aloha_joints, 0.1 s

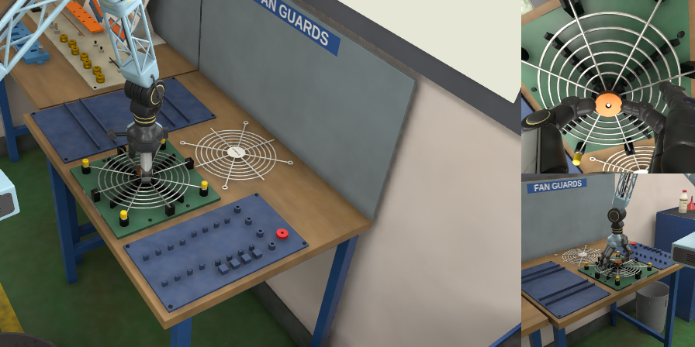R joints 2 43 7 121 -15 19 -43, 593 36 49, -3 -1 -100, 49 87 -2, 38, tips 0 -31 158, 30 94 176, 0 30 160, -30 95 176. Torso joints 637. Camera -142 -1101 1164, 57 53 -63, 74 -67 11
[0.029, 0.752, 0.116, 2.107, -0.260, 0.329, -0.753, 0.25, 0.000, -0.031, 0.158, 0.030, 0.094, 0.176, 0.000, 0.030, 0.160, -0.030, 0.095, 0.176, 0.637]

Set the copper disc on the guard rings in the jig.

[0.026, 0.761, 0.113, 2.105, -0.261, 0.321, -0.751, 0.24, 0.000, -0.032, 0.158, 0.030, 0.094, 0.176, 0.000, 0.030, 0.159, -0.030, 0.094, 0.176, 0.637]
